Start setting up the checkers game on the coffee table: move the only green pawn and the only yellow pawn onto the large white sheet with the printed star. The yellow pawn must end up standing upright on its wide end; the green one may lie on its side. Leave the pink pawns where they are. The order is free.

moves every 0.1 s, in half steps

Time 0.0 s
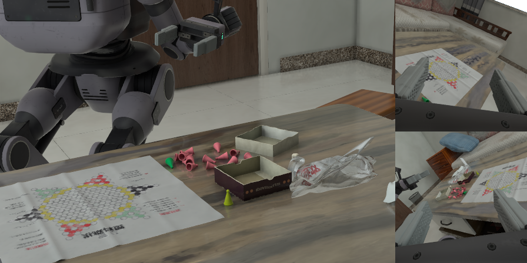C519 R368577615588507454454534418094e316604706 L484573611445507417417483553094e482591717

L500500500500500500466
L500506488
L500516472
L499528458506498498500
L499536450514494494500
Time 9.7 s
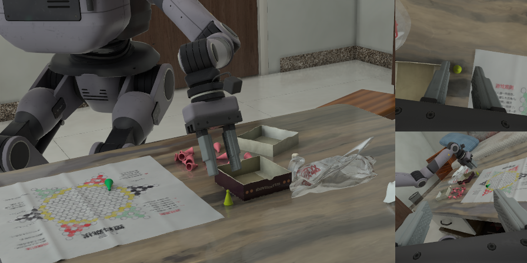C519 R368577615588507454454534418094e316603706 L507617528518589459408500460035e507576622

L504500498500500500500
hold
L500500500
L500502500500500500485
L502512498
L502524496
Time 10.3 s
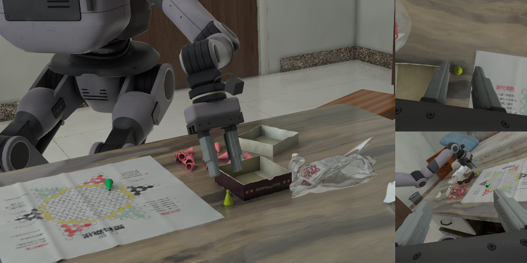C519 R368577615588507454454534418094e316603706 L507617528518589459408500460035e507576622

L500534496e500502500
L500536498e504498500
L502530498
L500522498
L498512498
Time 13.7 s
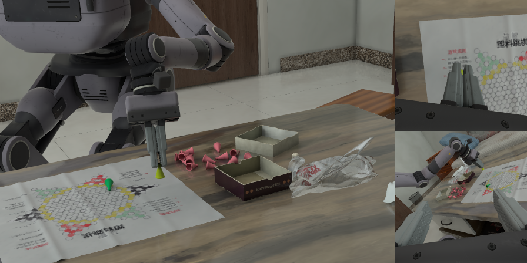C519 R368577615588507454454534418094e316604706 L474614532507589455401500485005e503578620

L418524513500518502500e466524497
L432532509500510502500
L452538507500506500500
L470538504500502500500
L484536504
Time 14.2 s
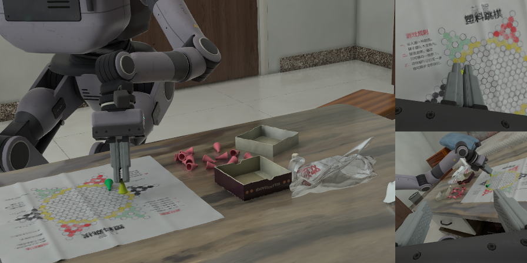C519 R368577615588507454454534418094e316604706 L458623535502589455400500495005e495584620

L494526502
L498514502
L500504500
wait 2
L500500500500500500540
L500500500500500500540
L500500500500500500540
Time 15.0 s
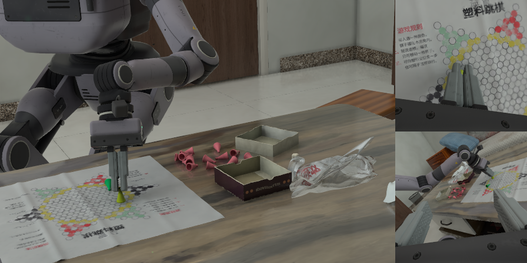C519 R368577615588507454454534418094e316604706 L457626535502589455400500495005e495585620

L500500500500500500540
L500500500500500500539
hold
hold
hold
L502492500
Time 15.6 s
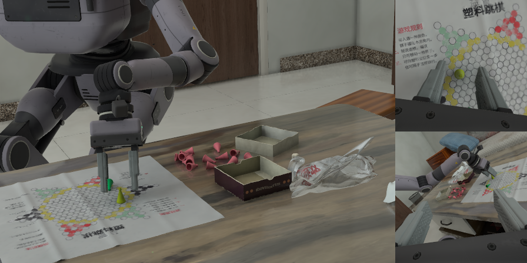C519 R368577615588507454454534418094e316604706 L457626535502589455400500495046e495585620

L502478500
L502458504
L500440510
L502426520
L503420536
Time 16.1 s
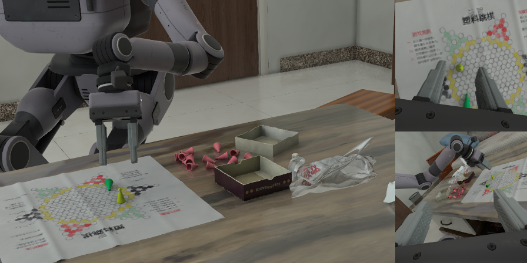C519 R368577615588507454454534418094e316604706 L457613538502589455400500495046e498581619

L505428548
L505444556e536480509
L505464556e538478511
L505478548
L503488532
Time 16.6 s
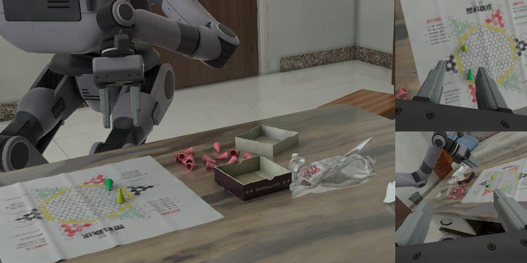C519 R368577615588507454454534418094e316604706 L459599552502589455400500495046e507577622

hold
L500500502
hold
hold
hold
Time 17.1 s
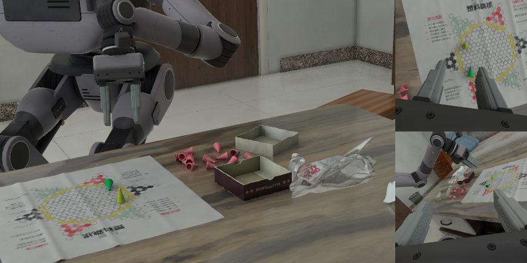C519 R368577615588507454454534418094e316604706 L459599553502589455400500495046e508576622

hold
hold
hold
hold
hold
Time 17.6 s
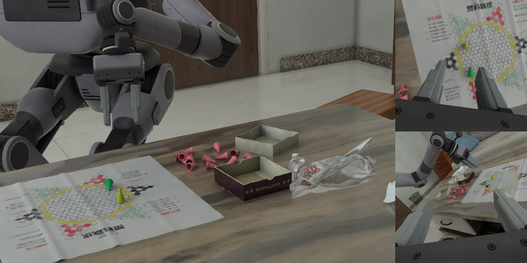C519 R368577615588507454454534418094e316604706 L459599553502589455400500495046e508576622

done
